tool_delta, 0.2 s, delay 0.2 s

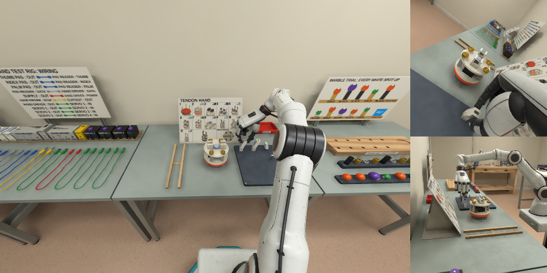R 236 541 643, 0 100 0, -100 0 0, 9, tips 21 45 177, 22 87 179, 9 62 105, -14 57 93, -30 55 84. Base. Camera 620, 0 62 78, 100 0 0

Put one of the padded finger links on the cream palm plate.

R500500500500500500491t501516495i502483494m500499495r500500496l501501496 B500500500
